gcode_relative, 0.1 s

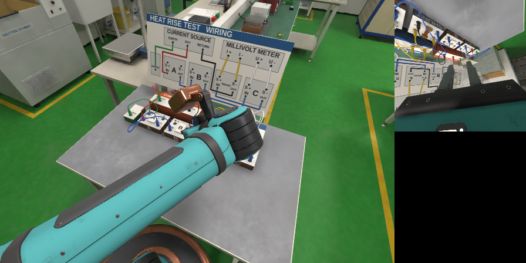R 418 -83 1062, 53 48 -70, -67 74 0, 30. Camera 67 -167 1484, 64 13 -76, 21 -98 2

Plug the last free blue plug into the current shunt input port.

M2
